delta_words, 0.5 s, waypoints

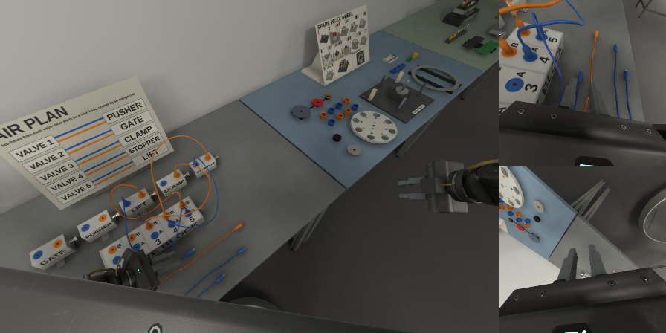R 399 503 296, -22 87 45, -7 45 -89, 22. L -225 701 174, 64 57 51, 62 1 -78, 22. Base. Camera 751, 0 81 59, 100 0 0

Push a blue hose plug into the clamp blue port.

R near 1 L right 21 down 11 away 21 tipaway 0 B500500500
